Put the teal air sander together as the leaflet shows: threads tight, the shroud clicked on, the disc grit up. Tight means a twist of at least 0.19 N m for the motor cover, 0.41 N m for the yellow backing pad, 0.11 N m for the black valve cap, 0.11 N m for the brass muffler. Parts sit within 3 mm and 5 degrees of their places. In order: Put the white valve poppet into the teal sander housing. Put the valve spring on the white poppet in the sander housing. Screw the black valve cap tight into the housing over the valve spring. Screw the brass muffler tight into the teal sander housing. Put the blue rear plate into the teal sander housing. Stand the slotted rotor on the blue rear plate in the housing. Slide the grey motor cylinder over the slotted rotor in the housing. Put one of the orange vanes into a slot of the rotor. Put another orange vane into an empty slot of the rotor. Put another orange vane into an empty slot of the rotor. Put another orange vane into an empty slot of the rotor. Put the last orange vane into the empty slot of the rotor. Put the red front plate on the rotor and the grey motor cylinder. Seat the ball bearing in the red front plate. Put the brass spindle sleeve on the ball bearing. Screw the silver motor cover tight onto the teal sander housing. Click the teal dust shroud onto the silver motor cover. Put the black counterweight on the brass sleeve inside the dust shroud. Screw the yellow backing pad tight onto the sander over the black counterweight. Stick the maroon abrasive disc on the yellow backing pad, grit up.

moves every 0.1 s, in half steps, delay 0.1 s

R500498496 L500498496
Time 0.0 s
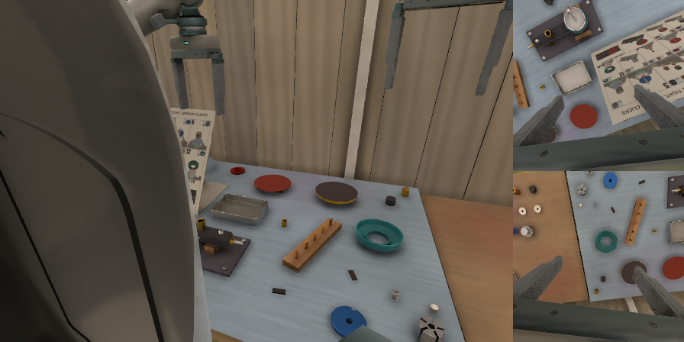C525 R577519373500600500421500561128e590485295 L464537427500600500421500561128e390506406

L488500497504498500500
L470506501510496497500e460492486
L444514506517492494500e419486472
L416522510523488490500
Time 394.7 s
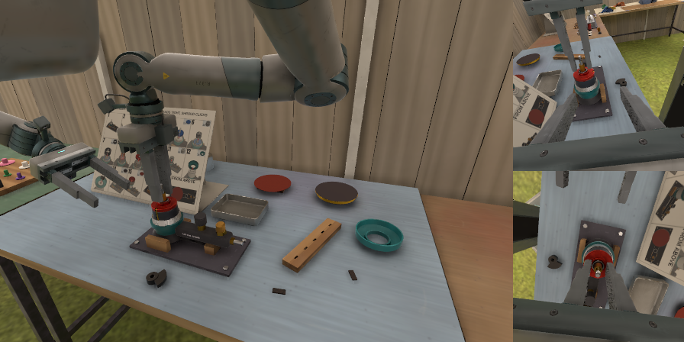C525 R445576384500600500531500595026e530511382 L415575387584541464461499408078e290500397

R504444495 L492458546511500526500
R509430495 L491446561513500531500e496424552
R527436498 L488436573518498537500
R548452500 L488432579518498542500e500436539
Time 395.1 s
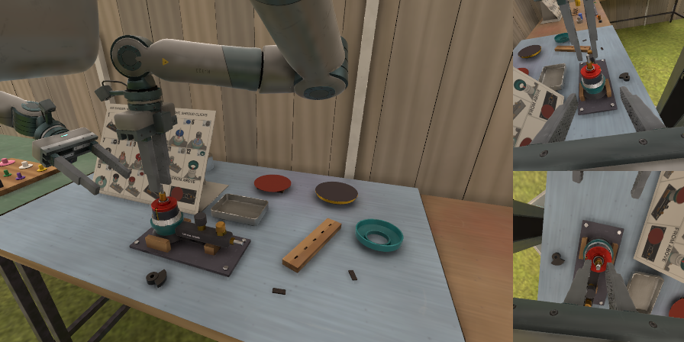C525 R446569384500600500531500595026e530509383 L414569394578553466461499408078e290492403

R568472503 L486430583519498544500
R583488503 L488430585519496544500
R593498505 L489430588519496544500
R597502506 L492430591519496544500
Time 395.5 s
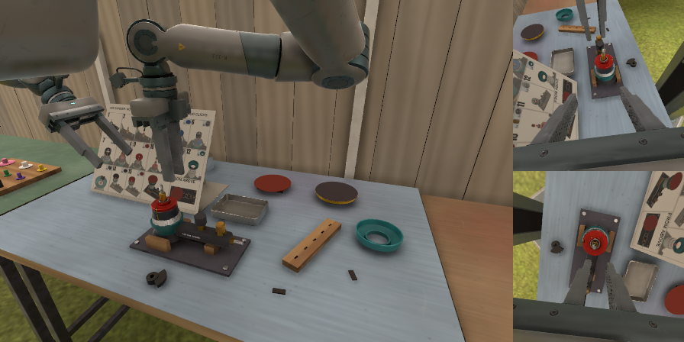C525 R455564385500600500531500595026e538504382 L412559406564571472461499408078e290483409

R598504507501498498500 L498432592519498544500
R598506507501498498503 L505430595519498544504
R598506507 L511430597519498544500
R598506507500500500507 L517428597519500544500
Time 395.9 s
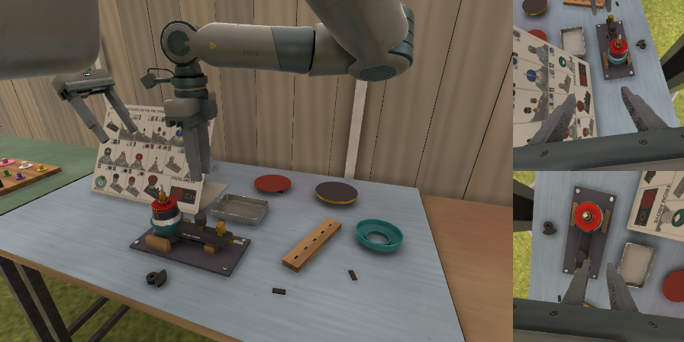C525 R470565386500600500530500595029e552499373 L412549421546586480463499407082e296481417

R598504507 L521428599519500544500e610492602
R598504507500500500507 L522428597519500544500
R600508503 L524430598519500544500
R597510500500500500506 L524430598517500543504
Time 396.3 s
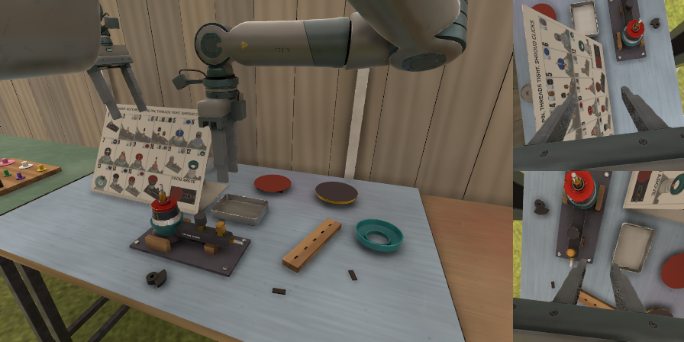C525 R485566388500600500530500595043e564495363 L415538436526596489463500407082e311481432

R597514493 L528436597517500543500
R596516491500500500507e557470422 L533444595515500538500
R596520486 L545458593512500529500
R596522486501500498507 L555470595
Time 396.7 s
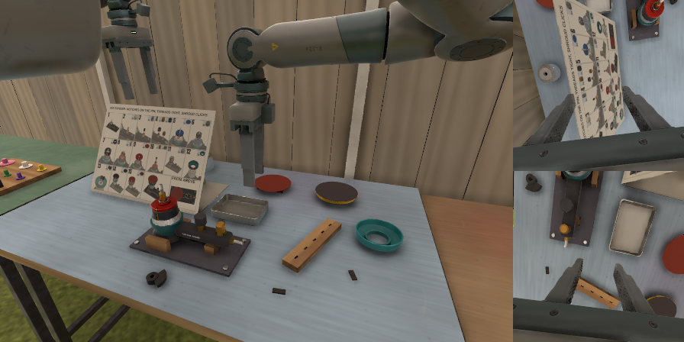C525 R500568387500600500530500596056e574490351 L419529452505600498464500407086e330476444

R596522486 L563482596
R594522486500502500506 L567492596
R594520486 L571498597e590490527
R594520486500500500507 L573502598502502501505
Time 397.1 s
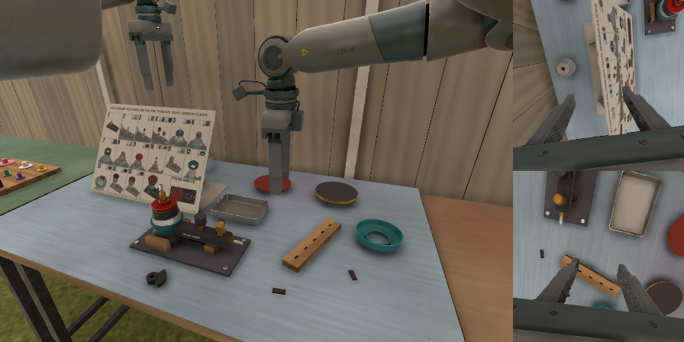C525 R514572385500600500530500595069e581487339 L428526466500600499464499407086e344474451

R597520485 L572506595
R595522484501500498507e524472434 L570512590
R594522486 L563528579
R594520486502500501507 L554544569
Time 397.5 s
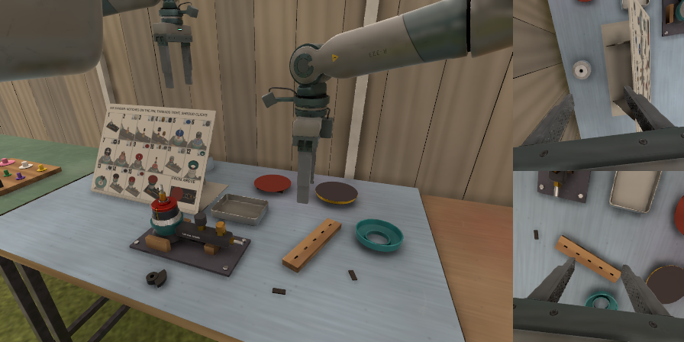C525 R529575383500600500530500595083e585483327 L439527481499600499463499407091e358472454

R592520485 L542568551
R592520485500500500506 L530588538
R594520486 L519606523501500498504
R594520486501500498507 L511620515
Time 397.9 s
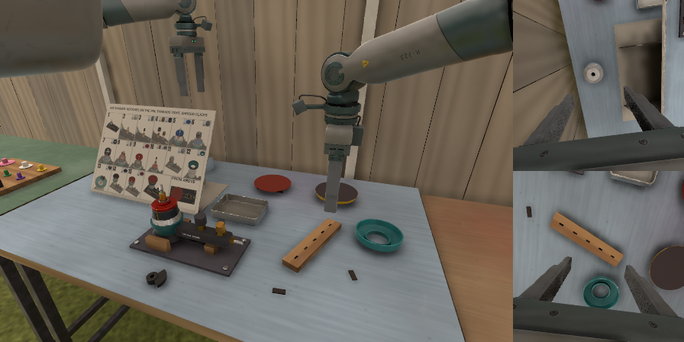C525 R543579381499600500530500595096e588479317 L446537489499600499463499407093e368475455

R593520488 L504624510e520558487
R591520487501500498507 L503626508
R589522486 L502624507
R586528489500500500506 L500624504
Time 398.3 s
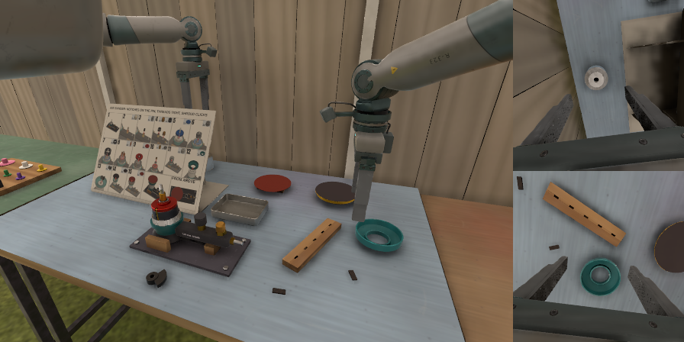C525 R558582380500600500530500595110e589478310 L448556491499600499463499407095e372483453

R573542490e500502494 L499624502
R557556492501500498504 L497622501503500499504
R538560496 L497606501
R524552499 L498584499503500499497e523536485
